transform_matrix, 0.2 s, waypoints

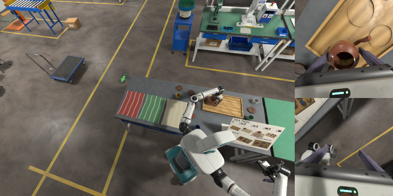R 368 -349 958, 0 0 -100, 0 -100 0, 128. L 596 380 839, 0 0 -100, 15 -99 0, 125. Base. Camera -364 -1 2284, 18 49 -85, 88 -47 -8
right matrix: 1.000 0.000 0.001 0.368 0.000 -1.000 0.004 -0.349 0.001 -0.004 -1.000 0.958; gripper: 0.128
left matrix: 0.988 0.154 0.000 0.596 0.154 -0.988 0.001 0.380 0.000 -0.001 -1.000 0.839; gripper: 0.125
base: 0.000 0.000 0.000

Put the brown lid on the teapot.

left matrix: 0.988 0.154 0.000 0.596 0.154 -0.988 0.001 0.380 0.000 -0.001 -1.000 0.843
